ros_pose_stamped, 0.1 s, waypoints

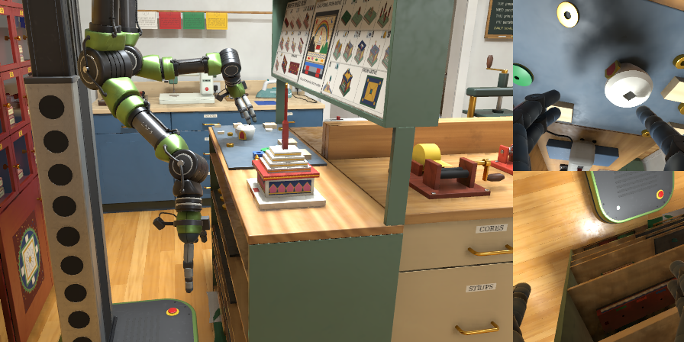R 228 -387 745, 8 20 -98, 19 96 21, 126, tips 0 -88 137, 12 87 138, -12 87 138. L 464 303 967, 37 4 -93, -13 99 -1, 92, tips 0 55 146, 12 -54 147, -12 -54 147. Base. Camera 202 -1360 1277, 17 94 -30, 98 -18 1
right_pose: {position: {x: 0.2285, y: -0.3873, z: 0.7448}, orientation: {x: 0.101, y: 0.989, z: 0.103, w: 0.031}}
right_gripper: {position: 0.1261}
right_thumb: {thumb_x: 0.0000, thumb_y: -0.0882, thumb_z: 0.1370}
right_index: {index_x: 0.0115, index_y: 0.0872, index_z: 0.1384}
right_middle: {middle_x: -0.0115, middle_y: 0.0870, middle_z: 0.1380}
left_pose: {position: {x: 0.4637, y: 0.3033, z: 0.9668}, orientation: {x: -0.066, y: 0.980, z: 0.006, w: 0.189}}
left_gripper: {position: 0.0916}
left_thumb: {thumb_x: 0.0000, thumb_y: 0.0550, thumb_z: 0.1457}
left_index: {index_x: 0.0115, index_y: -0.0537, index_z: 0.1466}
left_middle: {middle_x: -0.0115, middle_y: -0.0536, middle_z: 0.1466}
base: {forward: 0.0000, left: 0.0000, turn_left: 0.000}

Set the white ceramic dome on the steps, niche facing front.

right_pose: {position: {x: 0.2286, y: -0.3874, z: 0.7446}, orientation: {x: 0.101, y: 0.989, z: 0.103, w: 0.030}}
right_index: {index_x: 0.0115, index_y: 0.0875, index_z: 0.1382}
left_pose: {position: {x: 0.4641, y: 0.3522, z: 0.9507}, orientation: {x: -0.079, y: 0.978, z: 0.015, w: 0.191}}
left_gripper: {position: 0.0920}
left_thumb: {thumb_x: 0.0000, thumb_y: 0.0553, thumb_z: 0.1457}
left_index: {index_x: 0.0115, index_y: -0.0538, index_z: 0.1466}
base: {forward: 0.0000, left: -0.0003, turn_left: 0.000}
